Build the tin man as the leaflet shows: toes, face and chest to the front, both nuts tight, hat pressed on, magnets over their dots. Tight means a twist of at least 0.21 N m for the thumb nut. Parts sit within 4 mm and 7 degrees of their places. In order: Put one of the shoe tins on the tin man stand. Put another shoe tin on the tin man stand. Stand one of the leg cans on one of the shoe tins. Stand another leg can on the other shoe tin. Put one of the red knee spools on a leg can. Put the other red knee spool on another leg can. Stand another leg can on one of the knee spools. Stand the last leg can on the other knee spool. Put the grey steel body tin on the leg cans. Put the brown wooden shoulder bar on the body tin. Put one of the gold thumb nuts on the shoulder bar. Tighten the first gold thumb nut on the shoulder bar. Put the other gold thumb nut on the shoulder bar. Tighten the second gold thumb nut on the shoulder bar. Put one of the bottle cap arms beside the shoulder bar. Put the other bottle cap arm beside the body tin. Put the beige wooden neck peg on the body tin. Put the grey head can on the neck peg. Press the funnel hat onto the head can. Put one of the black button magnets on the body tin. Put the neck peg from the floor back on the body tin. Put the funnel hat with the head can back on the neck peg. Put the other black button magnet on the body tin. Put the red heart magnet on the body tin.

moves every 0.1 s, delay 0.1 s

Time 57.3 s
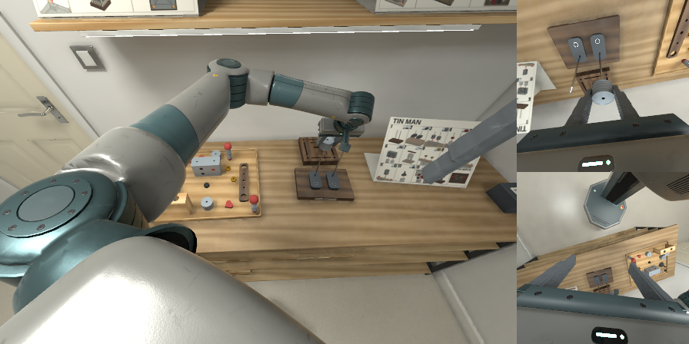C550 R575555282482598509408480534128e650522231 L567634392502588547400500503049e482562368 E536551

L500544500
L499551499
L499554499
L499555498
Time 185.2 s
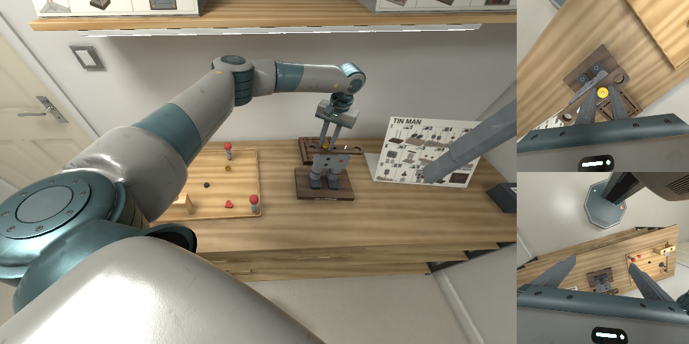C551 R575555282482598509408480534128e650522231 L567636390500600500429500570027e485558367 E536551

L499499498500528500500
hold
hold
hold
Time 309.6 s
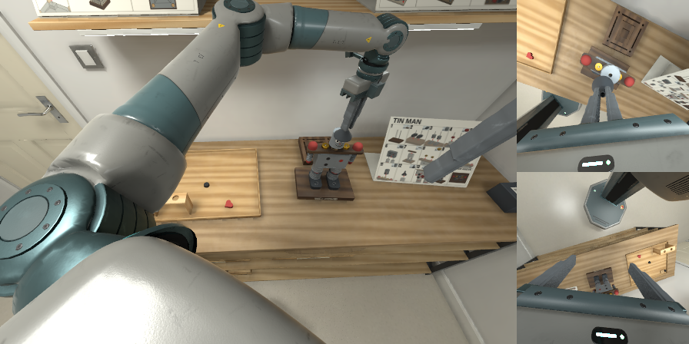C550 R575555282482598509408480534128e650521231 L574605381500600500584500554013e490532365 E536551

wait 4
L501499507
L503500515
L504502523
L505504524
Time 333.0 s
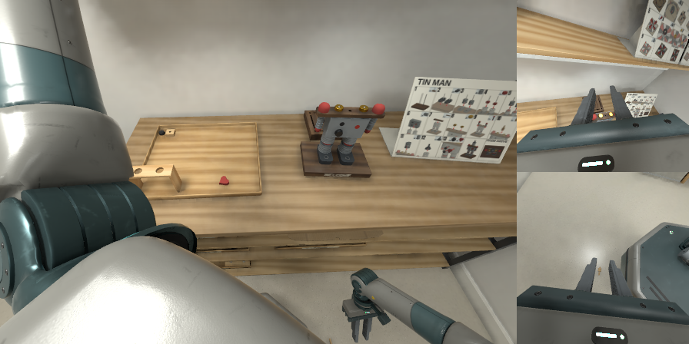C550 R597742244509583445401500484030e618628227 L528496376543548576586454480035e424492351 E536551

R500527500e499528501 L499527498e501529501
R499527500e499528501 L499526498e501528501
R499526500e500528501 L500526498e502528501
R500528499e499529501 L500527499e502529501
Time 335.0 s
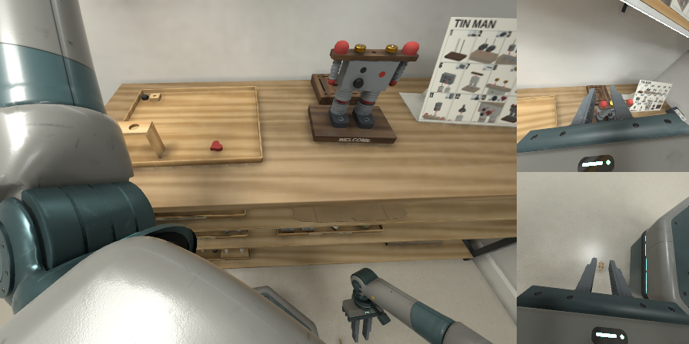C550 R597742244509583445401500484030e618628227 L528496376543548576586454480035e424492351 E536551

R500522500e502526500 L500522498e502525499
R500518500e503523499 L500517498e502523499
R500514500e503517500 L500513499e502518499
R500510500e501512500 L500508499e502512500
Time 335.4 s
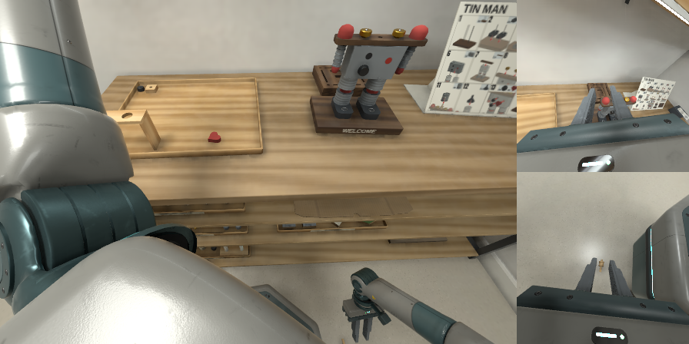C550 R597741244509583445401500484030e619627227 L528495376543548576586454480035e424491350 E536551

L500505499
hold
hold
hold
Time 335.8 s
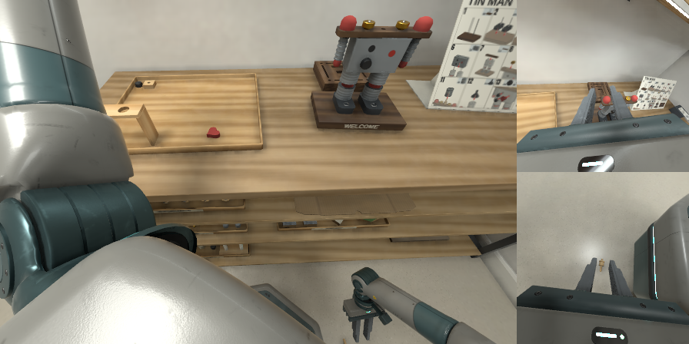C550 R597741244509583445401500484030e619626227 L528494376543548576586454480035e424490350 E536551

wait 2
R500503500e499504501 L500503498e501504501
R500509500e499510501 L500509498e501510501
R500518499e499518501 L500517498e501518501
R500526499e497525501 L500525499e501525501
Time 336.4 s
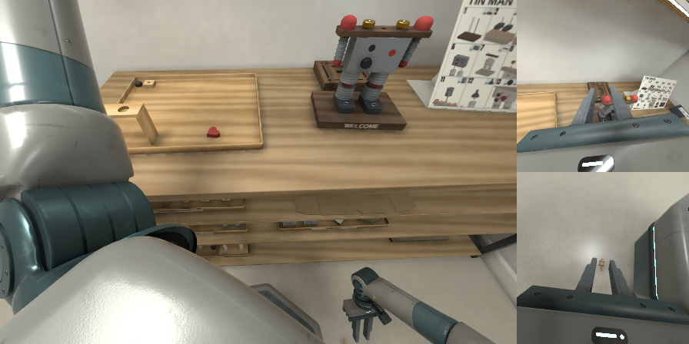C550 R597741244509583445401500484030e619627227 L528494376543548576586454480035e424491351 E536551

R500532499e495529502 L500531499e500530502
R500531500e496530502 L500531499e500530502
R500529500e498529501 L499529499e500529501
R500527500e499528500 L499526499e501528501
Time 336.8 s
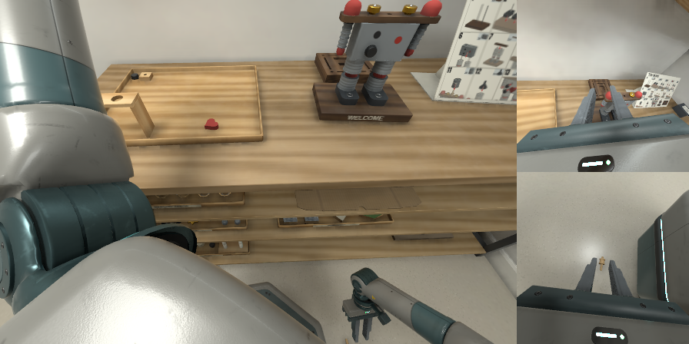C550 R597742244509583445401500484030e618628227 L528496376543548576586454480035e424492351 E536551

R500527500e499528500 L500526498e501528501
R500527499e499528501 L500526498e501528501
R500527500e500527501 L500526499e501528501
R500527500e500528501 L500526499e501528500
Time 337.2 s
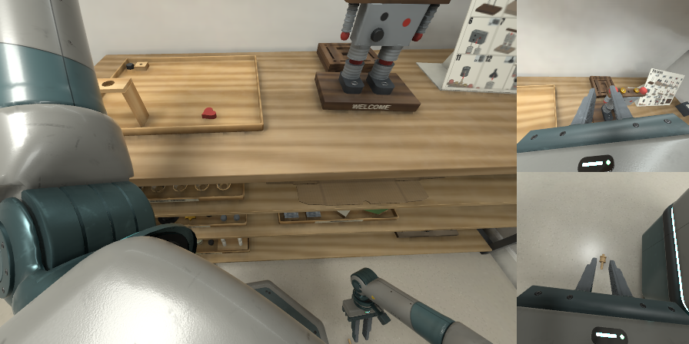C550 R597743244509583445401500484030e618628227 L528496376543548576586454480035e424492351 E536551

R500527500e500529500 L500527499e501529500
R500528499e500529500 L500528499e501529500
R500526499e501528500 L500526499e501529500
R500522500e503526499 L500521499e502527499
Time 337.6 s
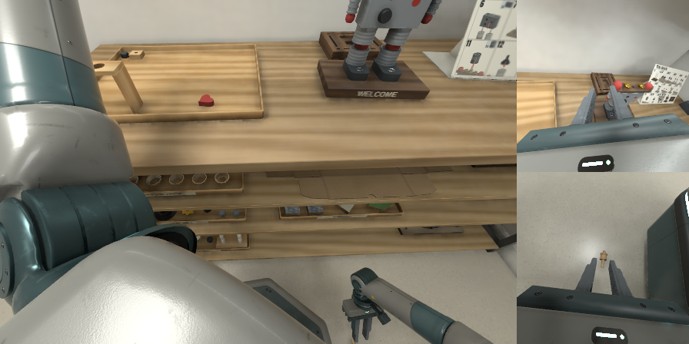C550 R597742244509583445401500484030e618628227 L528496376543548576586454480035e424492351 E536551

R500515500e503519499 L500514498e502519499
hold
hold
hold
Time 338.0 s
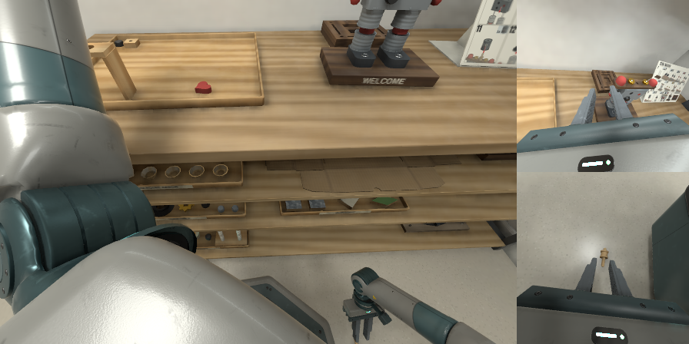C550 R597741244509583445401500484030e619626227 L528494376543548576586454480035e424490350 E536551

hold
hold
hold
R499509498500501500494
R499519495
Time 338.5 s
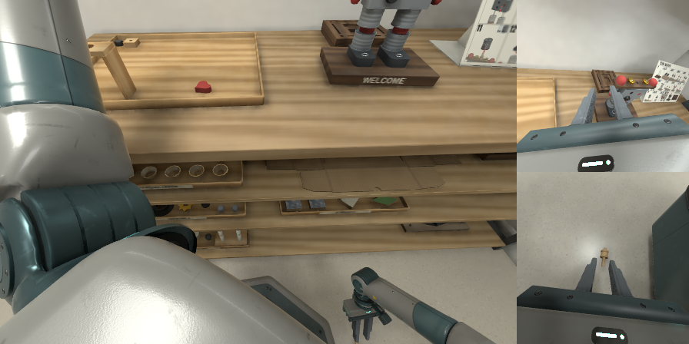C550 R597741244509583445401500484030e619626227 L528494376543548576586454480035e424490350 E536551

R498527492
R498529491500501500500
R498526493
R500521494
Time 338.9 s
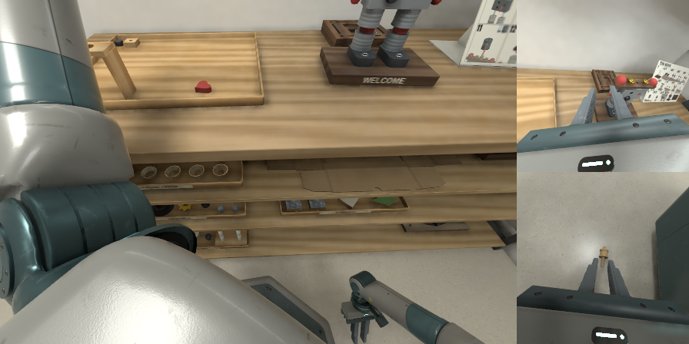C550 R597749242508583445401500485024e613630228 L528494376543548576586454480035e424490350 E536551

R500516495
R501512496
R500508497
R500504498
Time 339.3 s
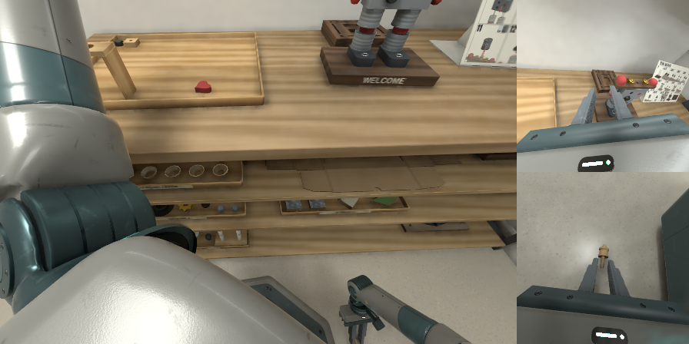C550 R597754240508583445401500486024e609633228 L528494376543548576586454480035e424490351 E536551

hold
hold
R500500500500500500476
hold
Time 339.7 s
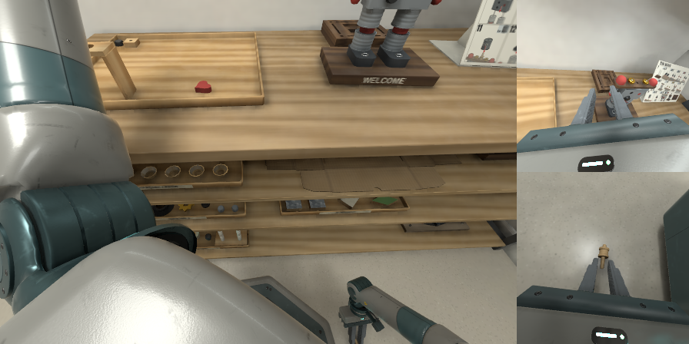C550 R597755240508583445401500486012e609633228 L528494376543548576586454480035e424490351 E536551

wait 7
R500500501
hold
hold
hold
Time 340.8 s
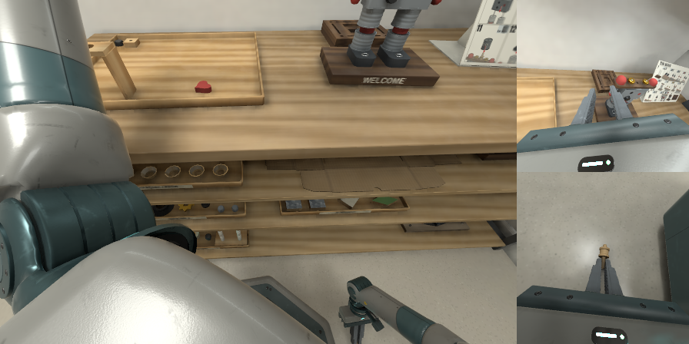C550 R597755240508583445401500486008e609633228 L528494376543548576586454480035e424490351 E536551

hold
R500497500 L500496499
R500492500e500493499 L500492499e501494501
R500486500e499487499 L500485499e501487501
R500479500e498480500 L500478498e500479501
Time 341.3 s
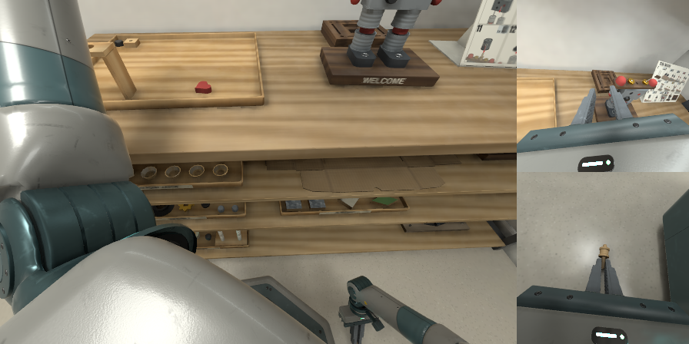C550 R597755240508583445401500486008e609633228 L528494376543548576586454480035e424490350 E536551

R500473499e500475500 L499473499e501475501
R500467500e503471499 L499467499e501472500
R500466500e504470499 L500466499e502471500
R500469500e502471500 L500468498e502472500
